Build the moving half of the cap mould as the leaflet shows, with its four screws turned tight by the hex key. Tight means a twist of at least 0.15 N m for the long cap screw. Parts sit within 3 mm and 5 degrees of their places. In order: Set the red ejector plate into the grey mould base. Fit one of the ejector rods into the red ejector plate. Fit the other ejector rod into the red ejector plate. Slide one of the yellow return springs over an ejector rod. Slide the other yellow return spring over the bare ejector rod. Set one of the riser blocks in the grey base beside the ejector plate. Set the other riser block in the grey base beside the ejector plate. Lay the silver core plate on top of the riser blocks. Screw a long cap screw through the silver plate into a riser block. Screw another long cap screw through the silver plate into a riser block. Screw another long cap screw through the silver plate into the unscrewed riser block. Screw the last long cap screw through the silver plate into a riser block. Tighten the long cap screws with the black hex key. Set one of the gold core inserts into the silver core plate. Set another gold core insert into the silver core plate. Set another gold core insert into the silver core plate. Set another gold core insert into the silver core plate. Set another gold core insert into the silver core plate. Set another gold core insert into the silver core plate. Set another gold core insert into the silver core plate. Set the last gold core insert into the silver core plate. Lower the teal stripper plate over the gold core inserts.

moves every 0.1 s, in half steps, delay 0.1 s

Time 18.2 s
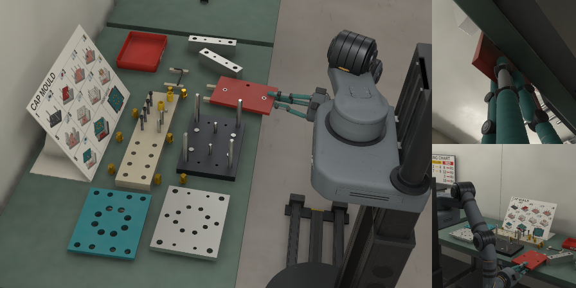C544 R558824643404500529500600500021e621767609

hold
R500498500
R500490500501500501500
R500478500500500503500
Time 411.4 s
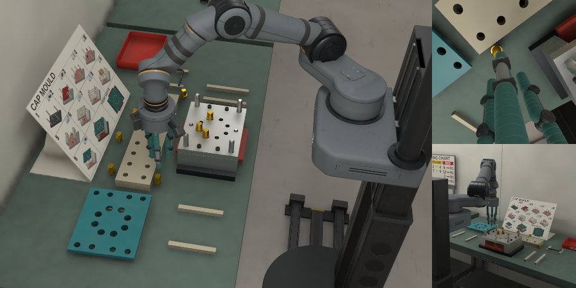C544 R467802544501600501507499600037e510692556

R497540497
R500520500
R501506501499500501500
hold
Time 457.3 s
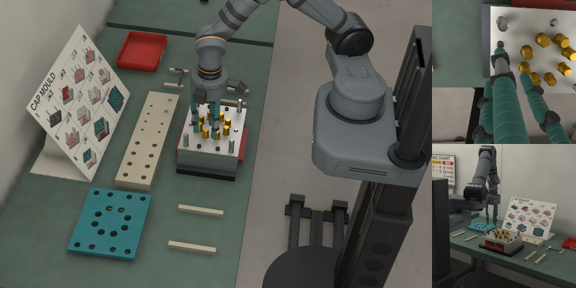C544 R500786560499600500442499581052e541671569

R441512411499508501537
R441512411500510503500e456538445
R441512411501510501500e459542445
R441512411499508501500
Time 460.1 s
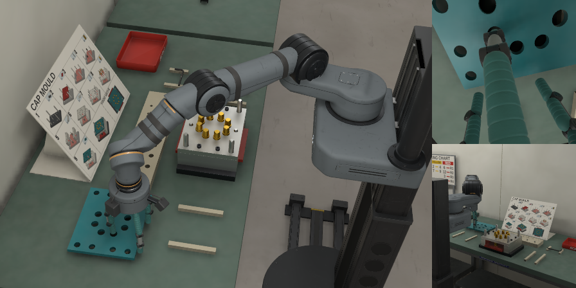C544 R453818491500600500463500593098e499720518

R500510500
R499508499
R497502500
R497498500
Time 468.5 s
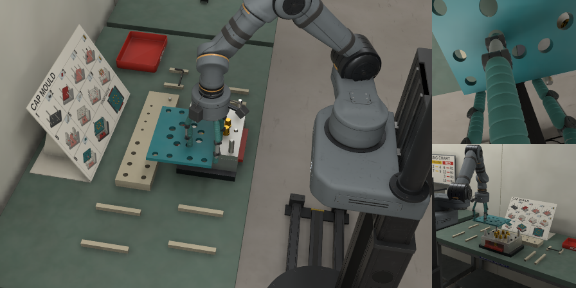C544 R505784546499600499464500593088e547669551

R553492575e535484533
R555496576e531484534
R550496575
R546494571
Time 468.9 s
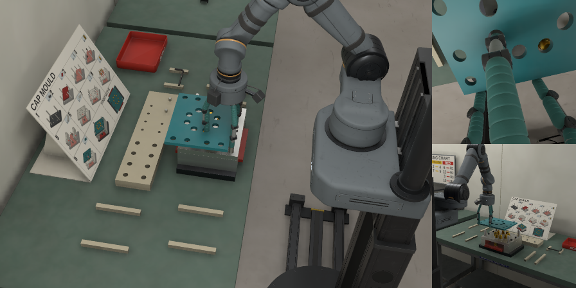C544 R517784561499600499464500593088e554665560

R543496560e516490529
R525500537e502494518
R508506515506502503500e492500506
R500504503
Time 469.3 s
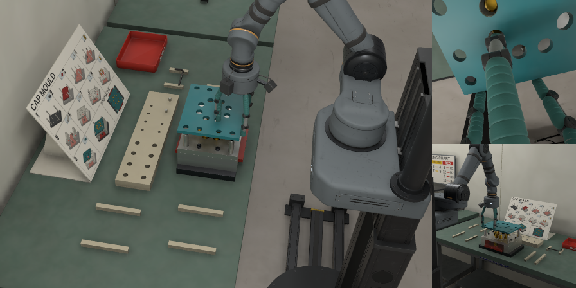C544 R523786570499600500465500594088e555663565

hold
hold
hold
hold
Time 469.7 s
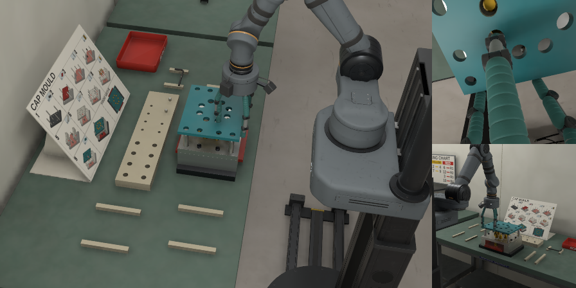C544 R523786570499600500465499594088e555663565

hold
R500492503
R499492504
hold
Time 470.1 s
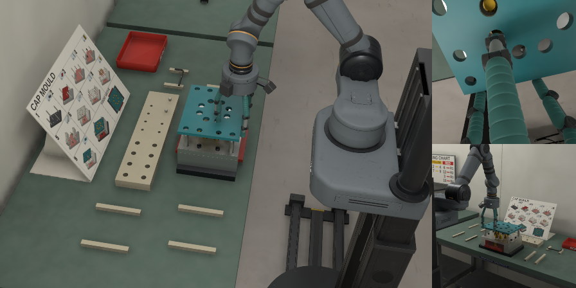C544 R523786570499600500465500594088e555663565

hold
hold
R500498500
R500504500
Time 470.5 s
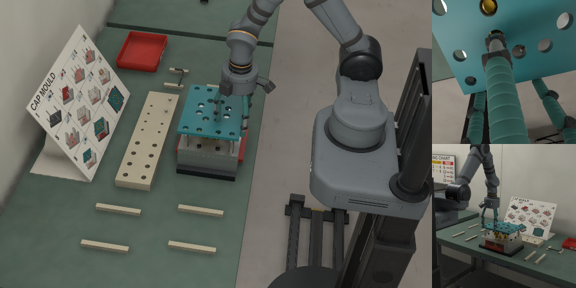C544 R523787570499600500465499594088e554664565

R503510500
R500512500503500506500
R500510500
R500510503
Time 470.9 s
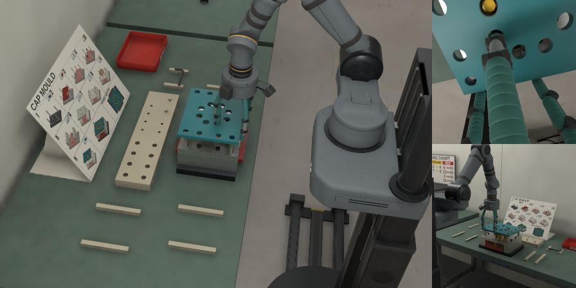C544 R523790570499600500465500594088e552666565

R500508503
R500510500504500504500
R500510500509500505500
R500510500
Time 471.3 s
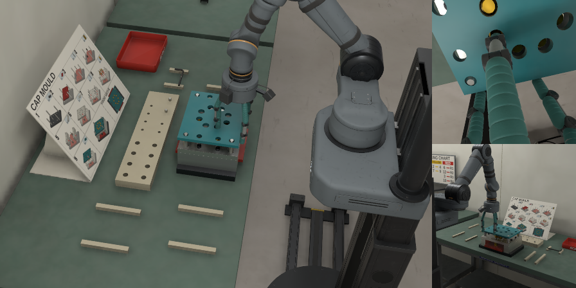C544 R523794570499600502466498594088e550668565

R500506500507500507500
R499504501
hold
hold
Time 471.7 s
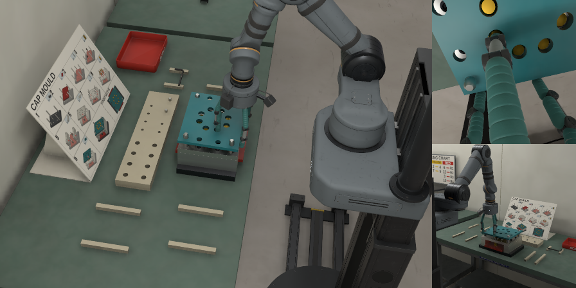C544 R523796570497600503466496594088e549669564

R501500501500500500510
R501500501500500500508
hold
hold
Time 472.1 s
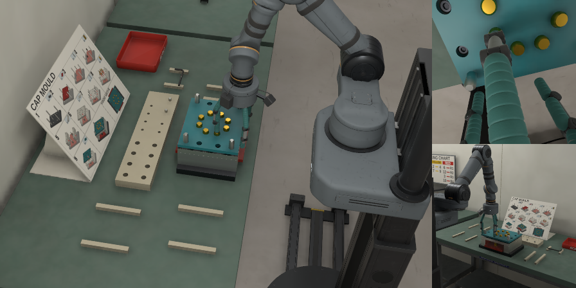C544 R523796570497600503466496594096e549669564

hold
hold
hold
hold
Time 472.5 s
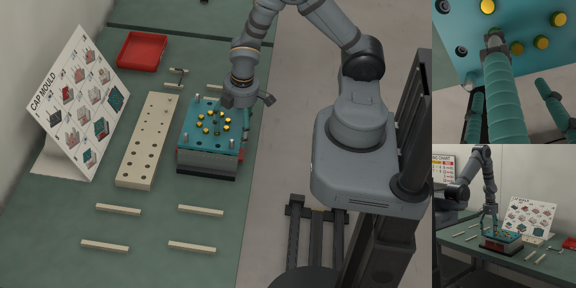C544 R523796570497600503466496594096e549669564

hold
hold
hold
R501500499
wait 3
R500488500
R500476500
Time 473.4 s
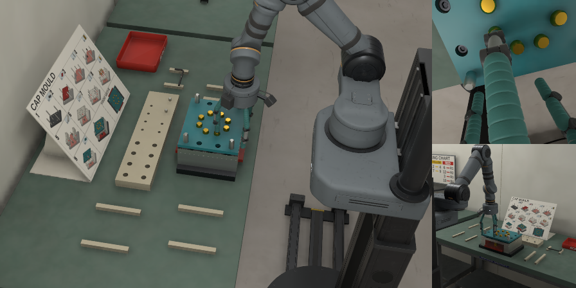C544 R524796570497600503466496594096e550668564

R500470500
R500474500
R500484500
hold
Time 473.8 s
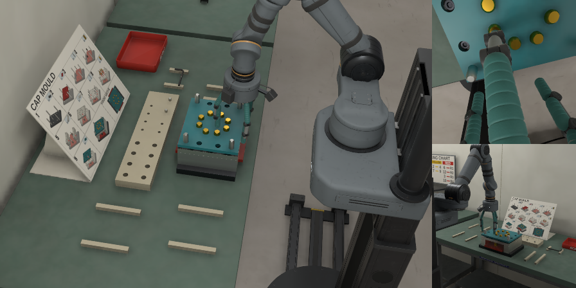C544 R523790570497600503466496594096e553665564

hold
hold
R500488500500500500532
R500472500
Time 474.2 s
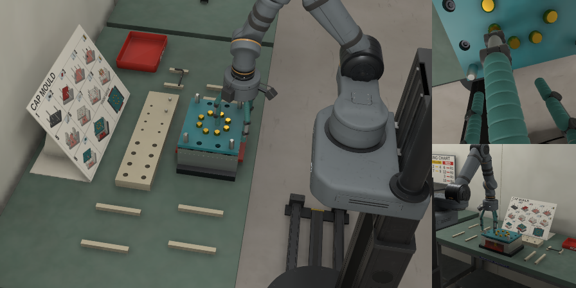C544 R524789570497600503466496594096e553664564

R500446500
R501426499
R501416499
R500418500
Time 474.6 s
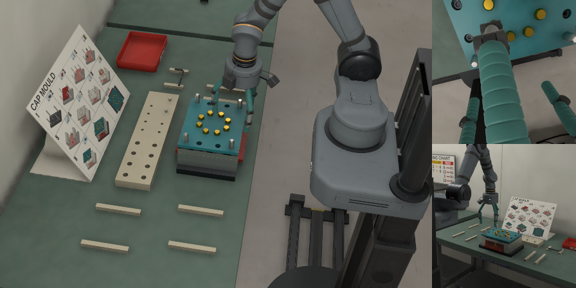C544 R524775570497600503466496594124e563656562

R497438500
R497462500
R500484500
hold
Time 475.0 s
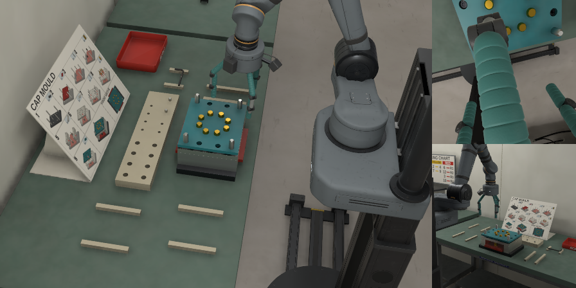C544 R524765570497600503466496594128e569653562

R500500500
hold
hold
hold
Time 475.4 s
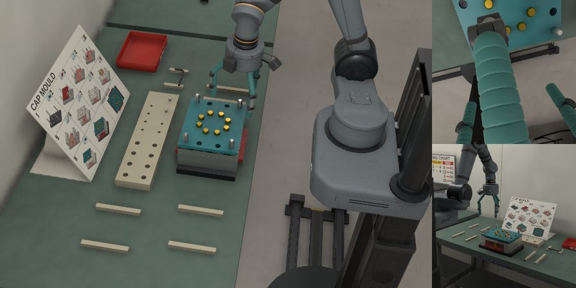C544 R524765570497600503466496594128e569653562

hold
hold
hold
hold
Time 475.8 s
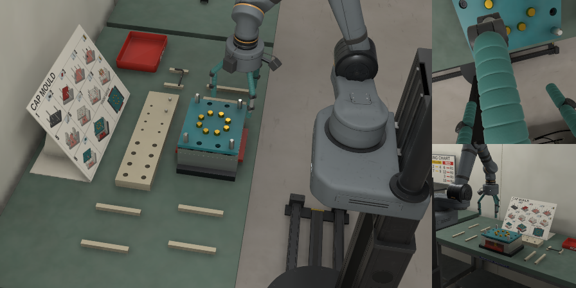C544 R524765570497600504466496594128e569653562

done
